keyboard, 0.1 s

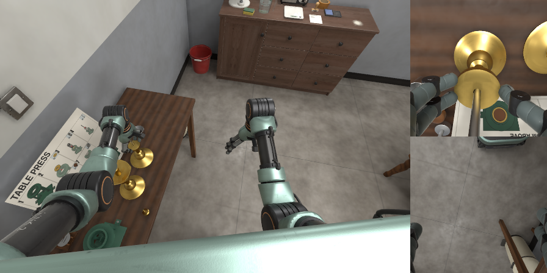R 165 676 376, 0 100 0, -100 0 -10, 126, tips 0 -75 146, 12 74 147, -12 74 147. L -332 767 442, -6 100 5, -30 3 -95, 46, tips 0 32 145, 12 -32 146, -12 -32 146. Base. Camera 1693, 0 84 54, 100 0 0

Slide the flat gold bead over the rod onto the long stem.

L> d5 r5 s1 z6 index 0 -2 0 middle 0 -2 0
